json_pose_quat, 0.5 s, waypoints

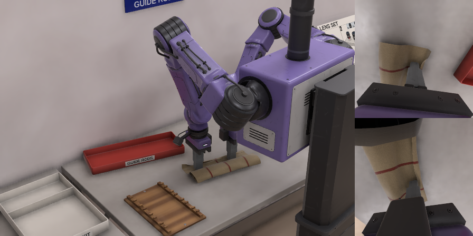R 316 -47 813, 0 0 -100, 96 -29 0, 0. L 359 82 813, 1 -1 -100, 96 -28 1, 0. Base. Camera -719 1210 1815, 64 -61 -46, -70 -71 -2
{"right": {"position": [0.316, -0.047, 0.813], "rotation": [0.002, -0.802, -0.598, -0.002], "gripper": 0.000}, "left": {"position": [0.359, 0.082, 0.813], "rotation": [0.006, 0.801, 0.599, 0.000], "gripper": 0.000}, "base": [0.000, 0.000, 0.000]}

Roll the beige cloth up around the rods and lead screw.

{"right": {"position": [0.328, -0.050, 0.812]}, "left": {"position": [0.370, 0.078, 0.813], "rotation": [0.007, 0.801, 0.599, 0.000]}}
